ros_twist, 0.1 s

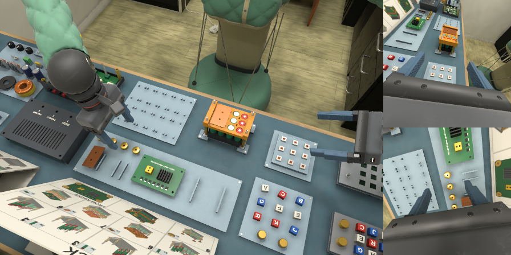R 878 -87 93, 0 27 -96, 100 1 0, 76. L 727 373 137, 0 -91 -41, -100 0 0, 96. Base. Camera 1134 222 698, -47 -21 -86, -38 93 -1

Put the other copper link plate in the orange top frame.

right_twist: {linear: {x: 0.103, y: -0.144, z: -0.039}, angular: {x: 0.21, y: -0.03, z: 0.00}}
right_gripper: {position: 0.076}
left_twist: {linear: {x: 0.000, y: 0.000, z: 0.000}, angular: {x: 0.00, y: 0.00, z: 0.00}}
left_gripper: {position: 0.096}
cmd_vel: {linear: {x: 0.000, y: 0.000}, angular: {z: 0.00}}
